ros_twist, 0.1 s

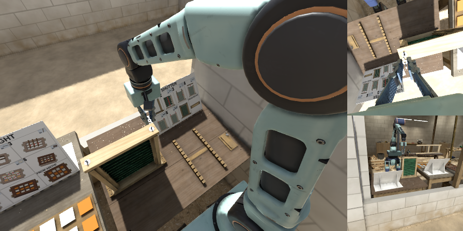R 464 64 457, 1 -1 -100, -1 100 -1, 14. Base. Camera 112 182 948, 50 -34 -79, -54 -84 1

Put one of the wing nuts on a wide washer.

twist: {linear: {x: -0.015, y: 0.001, z: -0.076}, angular: {x: 0.00, y: 0.00, z: 0.00}}
gripper: {position: 0.000}
cmd_vel: {linear: {x: 0.000, y: 0.000}, angular: {z: 0.00}}
